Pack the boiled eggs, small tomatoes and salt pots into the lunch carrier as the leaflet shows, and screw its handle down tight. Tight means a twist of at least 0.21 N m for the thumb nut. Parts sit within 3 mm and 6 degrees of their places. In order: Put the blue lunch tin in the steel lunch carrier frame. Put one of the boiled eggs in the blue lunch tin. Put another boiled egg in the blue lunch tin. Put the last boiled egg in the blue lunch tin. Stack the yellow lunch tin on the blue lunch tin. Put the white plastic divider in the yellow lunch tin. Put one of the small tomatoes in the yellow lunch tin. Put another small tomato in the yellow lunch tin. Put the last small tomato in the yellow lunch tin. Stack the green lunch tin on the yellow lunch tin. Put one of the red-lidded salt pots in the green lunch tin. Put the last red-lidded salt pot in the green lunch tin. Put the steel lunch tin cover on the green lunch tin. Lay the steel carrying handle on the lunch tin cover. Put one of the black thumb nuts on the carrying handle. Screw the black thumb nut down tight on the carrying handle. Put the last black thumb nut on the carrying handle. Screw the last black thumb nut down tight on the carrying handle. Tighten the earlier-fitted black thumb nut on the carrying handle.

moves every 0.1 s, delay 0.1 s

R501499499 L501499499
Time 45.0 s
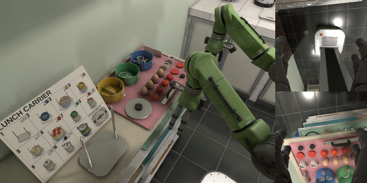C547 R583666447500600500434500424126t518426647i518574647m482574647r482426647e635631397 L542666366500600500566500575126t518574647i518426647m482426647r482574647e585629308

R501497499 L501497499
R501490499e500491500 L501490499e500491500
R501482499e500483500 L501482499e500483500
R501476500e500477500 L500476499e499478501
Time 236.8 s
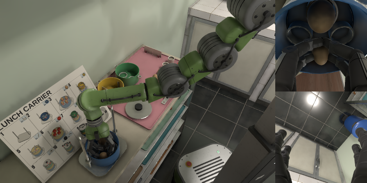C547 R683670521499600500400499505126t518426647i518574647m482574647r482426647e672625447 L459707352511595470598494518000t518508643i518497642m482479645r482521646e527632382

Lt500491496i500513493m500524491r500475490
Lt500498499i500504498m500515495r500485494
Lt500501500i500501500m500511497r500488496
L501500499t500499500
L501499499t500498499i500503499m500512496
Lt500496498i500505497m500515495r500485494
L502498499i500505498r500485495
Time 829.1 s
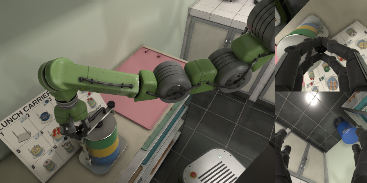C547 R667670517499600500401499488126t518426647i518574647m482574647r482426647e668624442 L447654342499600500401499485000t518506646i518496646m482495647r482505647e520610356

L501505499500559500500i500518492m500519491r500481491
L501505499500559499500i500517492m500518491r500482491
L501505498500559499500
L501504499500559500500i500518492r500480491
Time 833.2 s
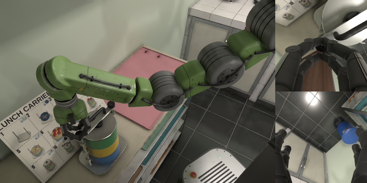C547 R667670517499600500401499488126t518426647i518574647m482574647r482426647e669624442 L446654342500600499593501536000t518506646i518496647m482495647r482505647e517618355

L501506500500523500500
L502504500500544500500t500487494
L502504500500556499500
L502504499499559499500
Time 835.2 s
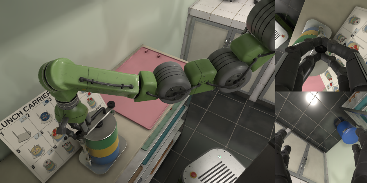C547 R667670517499600500401499488126t518426647i518574647m482574647r482426647e668624442 L447655342499600500402499522000t518506646i518496646m482495647r482505647e520611356

L501501498499559500500
L501501498499555500500
L501501497500536500500
Lm500518491
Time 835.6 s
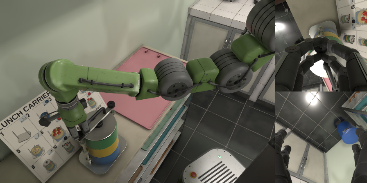C547 R667670517499600500401499488126t518426647i518574647m482574647r482426647e669624442 L446655342500600500447500585000t518506646i518496647m482495647r482506647e521608356

L500501498500503500500
L500501498
L500500498
L500497498
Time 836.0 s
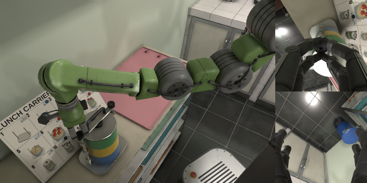C547 R667670517499600500401499488126t518426647i518574647m482574647r482426647e668624442 L447655342500600500452500587000t518506646i518496647m482495647r482506647e521607356

L500493498500496500500
L500493498500477501500
L501495498500456501500
L502498500500444500500
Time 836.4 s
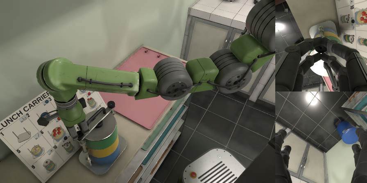C547 R667670517499600500401499488126t518426647i518574647m482574647r482426647e668624442 L446654342499600500434500575000t518506646i518496647m482495647r482506647e521607356

L502498500500442500500
L501498500500442500500
L501498500500442500500
L501499500500442500500
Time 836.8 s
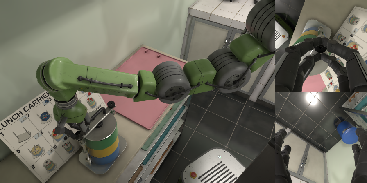C547 R667670517499600500401499488126t518426647i518574647m482574647r482426647e668624442 L446653342500600500400500503000t518506646i518496647m482495647r482506647e520610356

L502499500500442501500
L502499500500442501500
L502499500501442500500
L502499499501442500500
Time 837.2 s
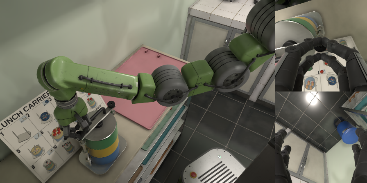C547 R667670517499600500401499488126t518426647i518574647m482574647r482426647e669624442 L446654342499600499431499428000t518506646i518496647m482495647r482506647e519613356

L501499499501442500500
L501500499500442500500
L501499500500442500500
L502499500500442501500
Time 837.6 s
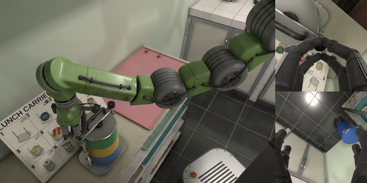C547 R667670517499600500401499488126t518426647i518574647m482574647r482426647e669624442 L446654342499600499507500400000t518506646i518496647m482495647r482506647e518615356

L502498499500443501500
L502499500501442500500
L502498499501442500500
L502499499500442501500
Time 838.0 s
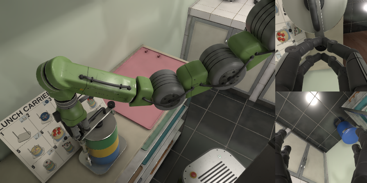C547 R667670517499600500401499488126t518426647i518574647m482574647r482426647e669624442 L446654342499600500578500438000t518506646i518496647m482495647r482506647e518617356

L501499500500442501500
L501499501501442500500
L502499500501446500500
L502503499500465500500
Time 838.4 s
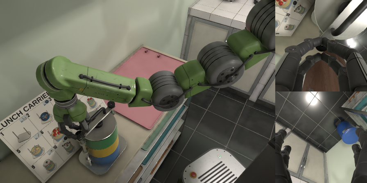C547 R667670517499600500401499488126t518426647i518574647m482574647r482426647e669624442 L446654342500600499599500516000t518506646i518496647m482495647r482506647e517618355

L502506499500490501500
L502505500500521501500
L503504500500545500500
L502504499499556499500
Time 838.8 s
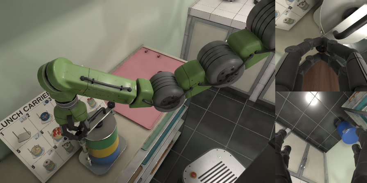C547 R667670517499600500401499488126t518426647i518574647m482574647r482426647e669624442 L446654342498600499599502516000t518506646i518496647m482495647r482506647e517619355

L502504499499559499500
L502504499499560499500
L503504499499560499500
L503504498499559499500
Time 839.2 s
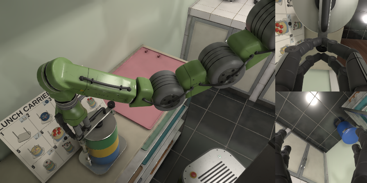C547 R667670517499600500401499488126t518426647i518574647m482574647r482426647e668624442 L445654342499600500579501439000t518506646i518496647m482495647r482506647e517618355

L503504498499559499500
L502504497499560500500
L502504498499559500500
L502504498499560500500
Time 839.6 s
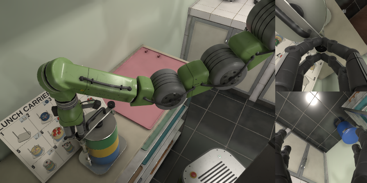C547 R667670517499600500401499488126t518426647i518574647m482574647r482426647e669624442 L446654342499600500508500400000t518506646i518496646m482495647r482506647e518617356

L502504498499560500500
L502504498499559500500
L502504498499559499500
L502503498499560499500
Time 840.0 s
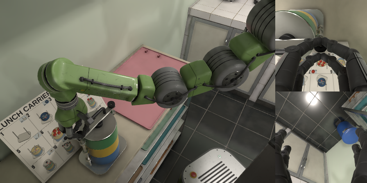C547 R667670517499600500401499488126t518426647i518574647m482574647r482426647e668624442 L446655342499600500432499427000t518506646i518496646m482495647r482506647e519615356

L502503498500560500500
L501503498500559500500
L501504498499559500500
L502504498499560500500
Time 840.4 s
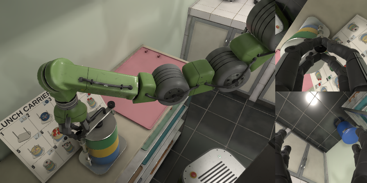C547 R667670517499600500401499488126t518426647i518574647m482574647r482426647e668624442 L446655342499600500400499501000t518506646i518496646m482495647r482506647e519613356

L502504498500560500500
L501503498500559499500
L501503498500555499500
L501503498500536500500
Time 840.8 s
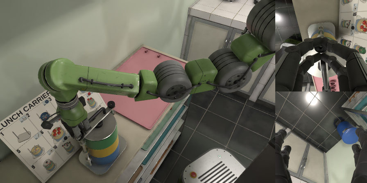C547 R667670517499600500401499488126t518426647i518574647m482574647r482426647e668624442 L447655342500600500433500574000t518506646i518496646m482495647r482506647e520610356

L501503498500516500500
hold
hold
L501499498
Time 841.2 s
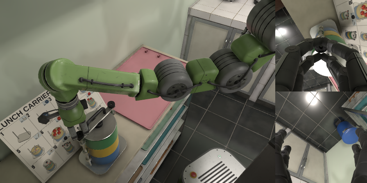C547 R667670517499600500401499488126t518426647i518574647m482574647r482426647e668624442 L447655342499600500451500587000t518506647i518496646m482495647r482506647e521608356

L501496497500497500500
L501495498500477500500
L501496499500456500500i500518491r500480490
L500497499500445501500i500517491r500481490
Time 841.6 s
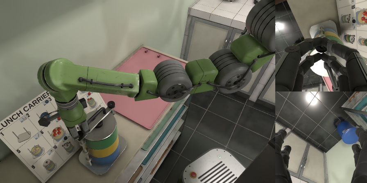C547 R667670517499600500401499488126t518426647i518574647m482574647r482426647e668624442 L447654342500600500434500575000t518506646i518496647m482495647r482506647e521608356

L502499500501443501500
L501498500500442501500
L501499500500442500500
L502499500501442500500
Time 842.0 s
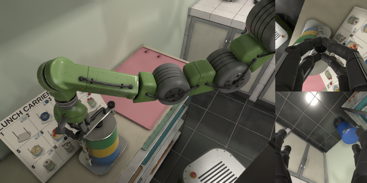C547 R667670517499600500401499488126t518426647i518574647m482574647r482426647e668624442 L446654342499600499400499502000t518506646i518496647m482495647r482506647e520612356

L502499500501442500500
L501499500501442500500
L501500499500442500500
L501499499500442500500
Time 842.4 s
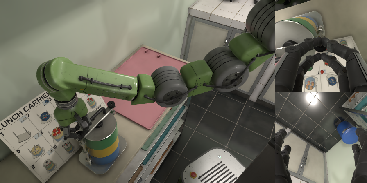C547 R667670517499600500401499488126t518426647i518574647m482574647r482426647e669624442 L446654342499600500431500428000t518506646i518496647m482495647r482506647e519614356

L502499500500442500500
L502498500501442501500
L502499500501442501500
L502499499500442500500
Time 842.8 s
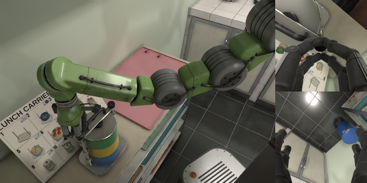C547 R667670517499600500401499488126t518426647i518574647m482574647r482426647e669624442 L446654342499600500507500400000t518506646i518496647m482495647r482506647e518617356

L502499500500442500500
L502499500501442500500
L501499499501442500500
L501499499501442500500
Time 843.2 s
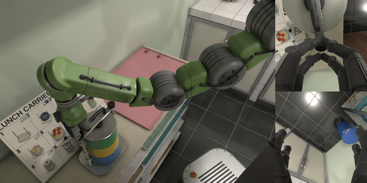C547 R667670517499600500401499488126t518426647i518574647m482574647r482426647e669624442 L446654342499600500579500438000t518506646i518496647m482495647r482506647e518618356

L502499500500443501500
L502498500500443501500
L502499500500446500500
L502503500500465500500
